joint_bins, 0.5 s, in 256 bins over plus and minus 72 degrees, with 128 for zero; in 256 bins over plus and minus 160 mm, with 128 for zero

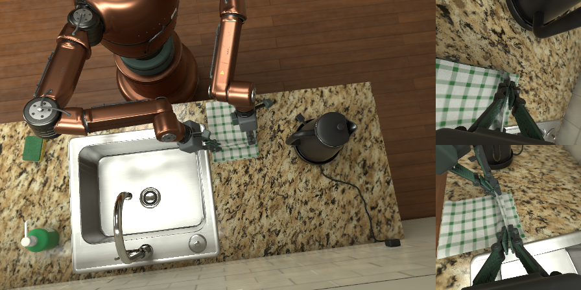R joints 99 86 -88 118 87 -46 10, 694 -272 970, 50 30 -81, 70 -69 17, 2. L joints 120 13 -99 55 107 -61 112, 779 -169 968, 36 -16 -92, 66 -66 37, 2. Torso joints 286. Camera 852 -467 2238, -12 16 -98, 79 62 0

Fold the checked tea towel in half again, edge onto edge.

126 127 128 127 127 130 128 1 126 126 128 125 127 128 127 0 128
